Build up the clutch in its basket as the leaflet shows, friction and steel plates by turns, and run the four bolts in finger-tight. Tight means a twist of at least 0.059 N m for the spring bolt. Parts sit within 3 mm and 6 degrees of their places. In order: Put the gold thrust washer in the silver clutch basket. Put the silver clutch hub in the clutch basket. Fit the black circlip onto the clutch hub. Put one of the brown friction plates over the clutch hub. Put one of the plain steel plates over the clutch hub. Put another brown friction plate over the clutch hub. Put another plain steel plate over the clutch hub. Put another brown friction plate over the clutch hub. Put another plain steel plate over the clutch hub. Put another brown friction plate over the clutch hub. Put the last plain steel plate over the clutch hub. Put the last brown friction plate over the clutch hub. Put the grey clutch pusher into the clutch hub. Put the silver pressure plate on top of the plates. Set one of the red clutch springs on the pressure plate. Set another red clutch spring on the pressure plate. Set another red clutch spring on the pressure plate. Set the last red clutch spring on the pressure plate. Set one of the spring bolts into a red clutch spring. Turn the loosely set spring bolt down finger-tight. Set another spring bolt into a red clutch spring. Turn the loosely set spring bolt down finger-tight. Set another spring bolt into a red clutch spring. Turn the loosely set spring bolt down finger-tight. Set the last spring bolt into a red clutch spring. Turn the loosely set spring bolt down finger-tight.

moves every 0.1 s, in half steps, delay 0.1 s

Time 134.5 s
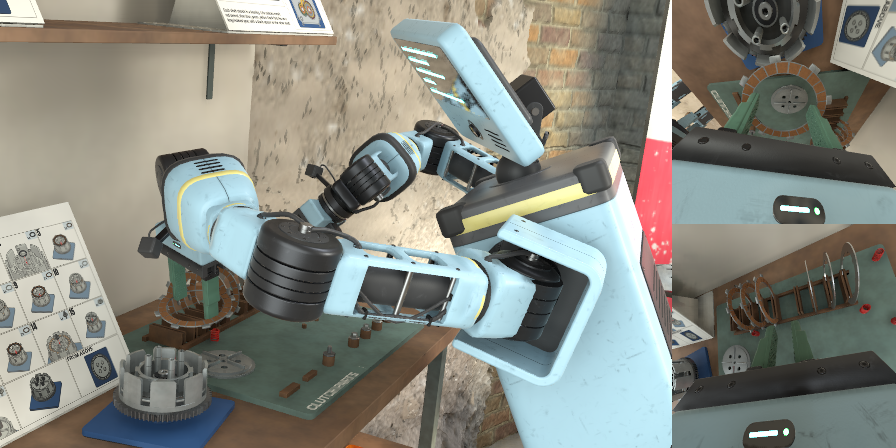C514 R479613647433572519543517589021e554565702 L451614563507597522428490568066e487572487

R492526559523502493500 L476516430475486507500
R484528544517502494500 L477520436479488505500
R478530529 L480526445483490504500
R478528515 L486530458488492502500
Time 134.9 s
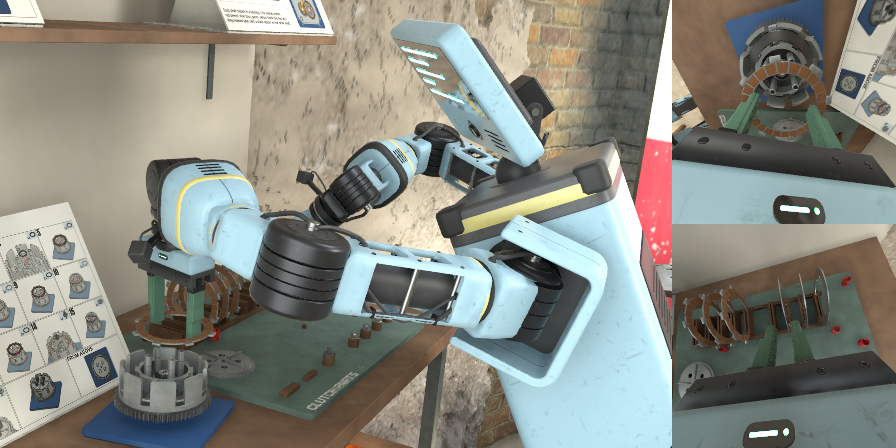C514 R477618658436571530544501590021e555566703 L446617550502600507422497562066e489571484

R482522510 L491530475492496503500
R489512507 L496530487496498501500
L497528495
L500524500
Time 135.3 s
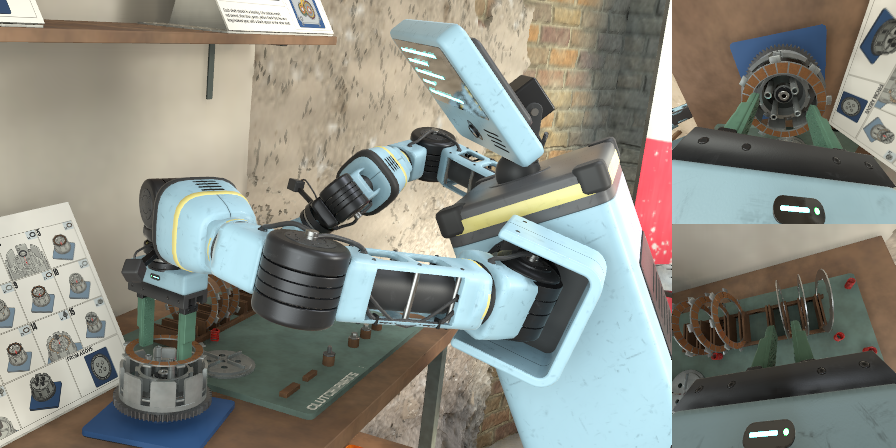C514 R473622660437571531544500590021e554569703 L444624544500600500419500559066e490573482

L502516500
L500510500
hold
hold
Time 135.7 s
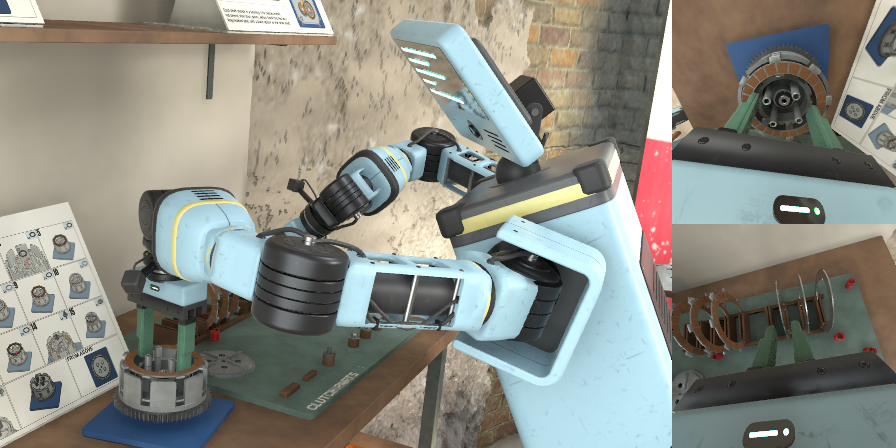C514 R473622660437571531544500590021e554569703 L444628544500600500419500559066e490575481

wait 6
R496504501
R494508501500500500497 L502502500
R492512503500500500507 L502502502
R487516506500500500496 L502504502
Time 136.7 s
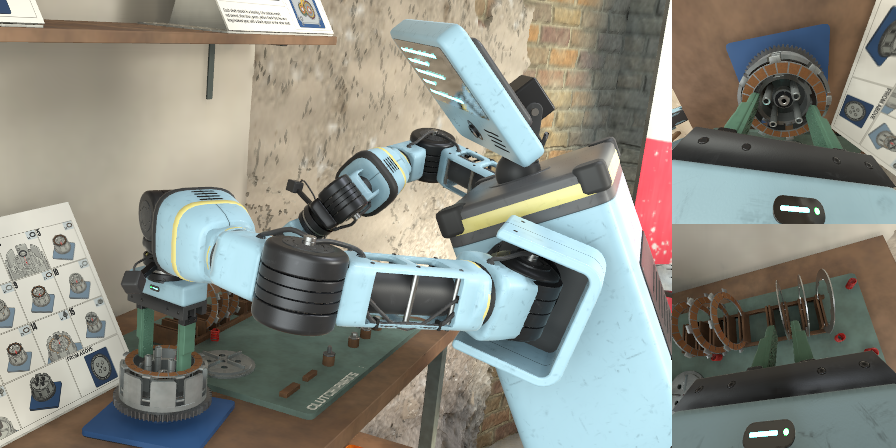C514 R472623661437571531544500590018e554569703 L444628544500600500419500559066e490575481

R485518508 L502504502
R485518508 L502506500
R487514506 L500508500
R492508503502500500486 L500508500
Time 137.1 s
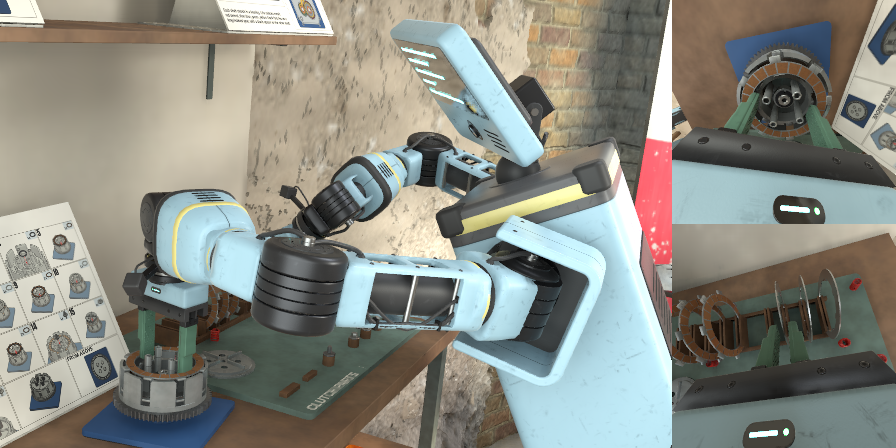C514 R470626662437571531544500590014e552572703 L444629544500600500419500559066e490575482

R496504501
L502504500
L502504502
hold
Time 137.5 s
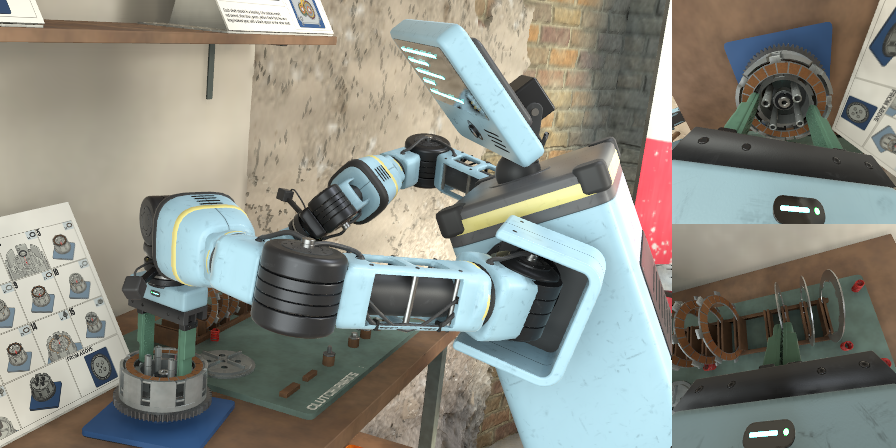C514 R468628662437570532544500590001e552572702 L444630544500600500419500559066e489575481

hold
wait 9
L502500502500500500493
hold
hold
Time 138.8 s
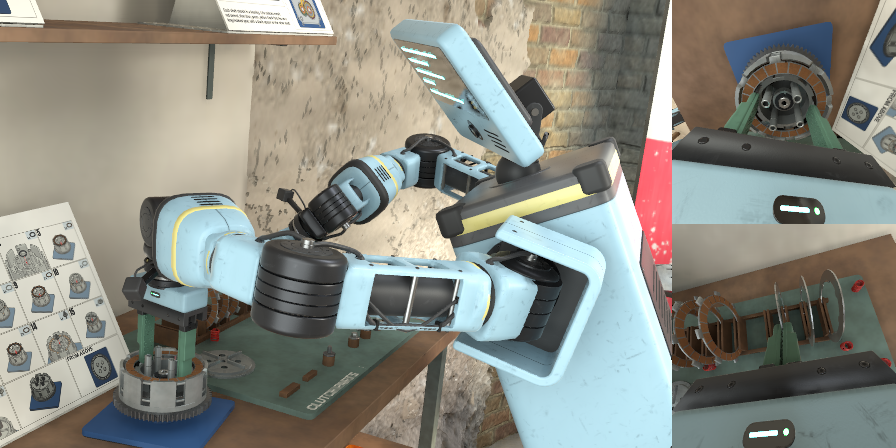C514 R468628662436570532544500590001e552572702 L444630544500600500419500559066e489576482

hold
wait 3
L500500500500500500504
hold
hold
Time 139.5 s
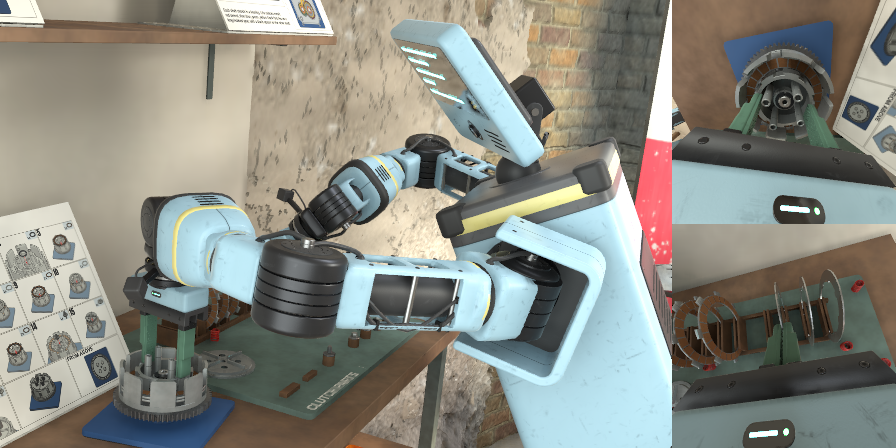C514 R468628663436570532544500590001e552572702 L444630544500600500419500559059e489576482

hold
R500498500
R500494500
R500484500e504484501
R502476500 L500498500500500500503e500492502
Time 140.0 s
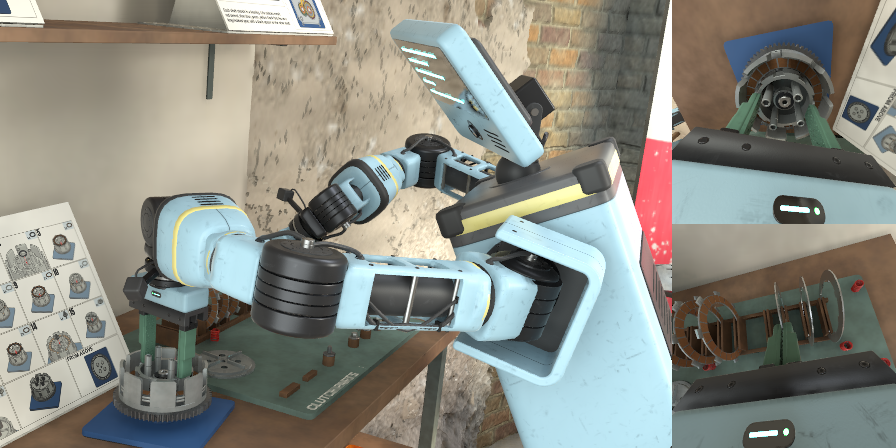C514 R468628663437571532544500590001e552572702 L444630544500600500419500559063e489576482

R507470497 L500496500
R509462495 L500492502500500500494
R515458492498500500500 L502488500
R522450485 L500476500500500500497
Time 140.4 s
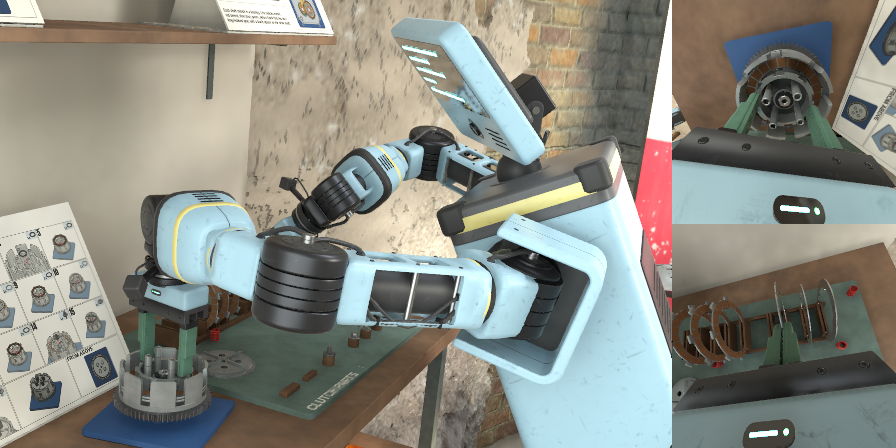C514 R469621662437571531544500590001e553568702 L444629544500600500419500559063e490574482

R530446474496500501500 L502468502500502500500
R535446465493500503500 L501462506504502501497
R539448455490500503500 L505460519510506497500
R540450447486498502500 L512460532515510496496
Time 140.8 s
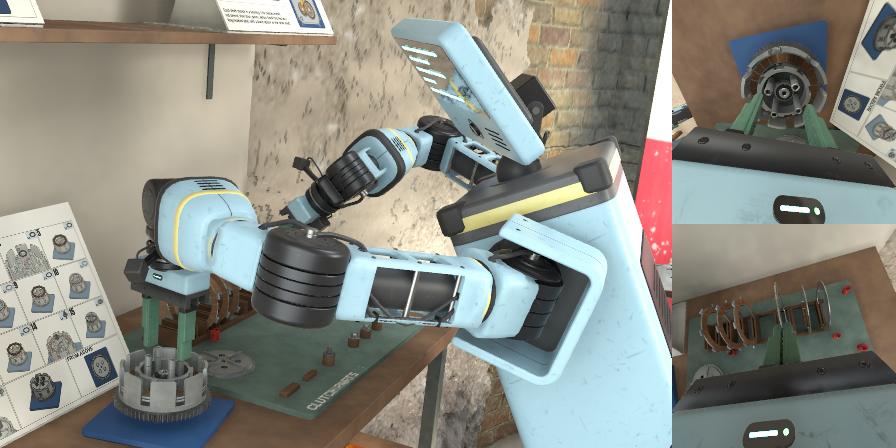C514 R475610657436571529544503590001e556562703 L444623545500600501420499560057e490572482

R532460442483498504500 L515462549521512495500
R519470438479498507500 L516464559527514494497
R504484432475498509500 L518466561529518492500
R490496426469498508500e478508483 L517466563529518492497
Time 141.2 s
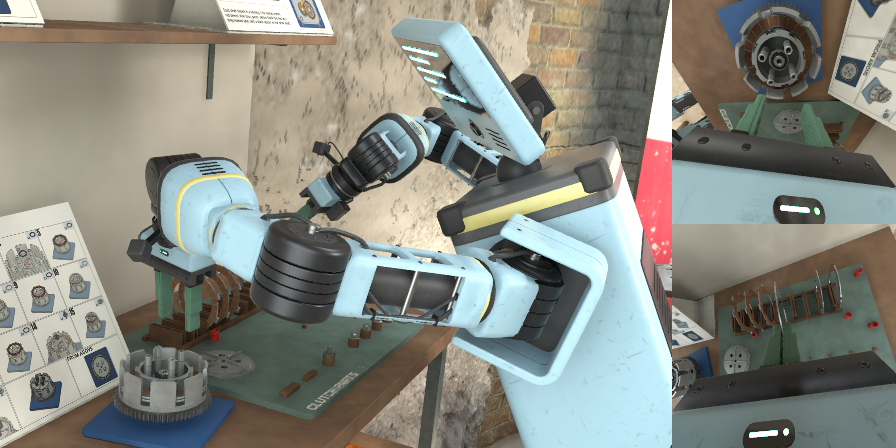C514 R482601644433572519543516589001e556558701 L447614554504599516425492566050e489571483

R485502423467496507500 L519464563529518492500e494498513
R482502425466496509500 L520464561531516492497
R480500425468498510500 L521460564531516492500
R480506425468498510500 L522466562529518492500
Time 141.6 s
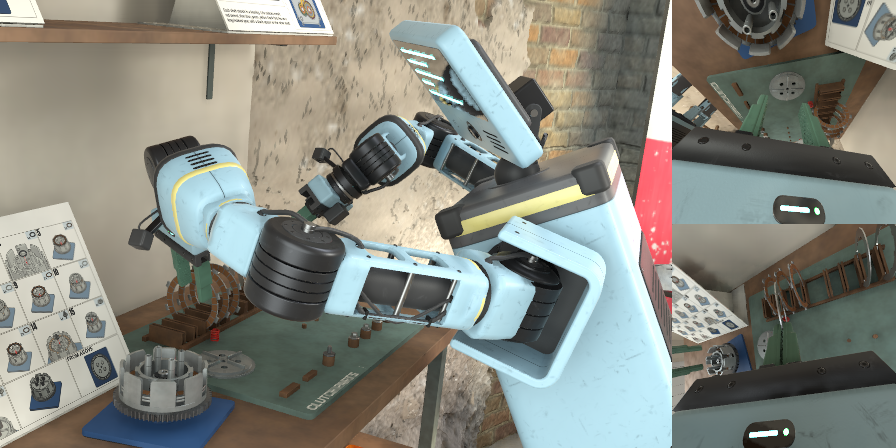C514 R480601628428570501539540583001e551561698 L451606568513592537434481572044e488571486

R480504425466496509500 L520472557527516494500
R480504426466496509500 L520480557525514493500
R482502431468496510500 L524492556521512495500
R483502437470496510500e478532483 L525504552515508496500
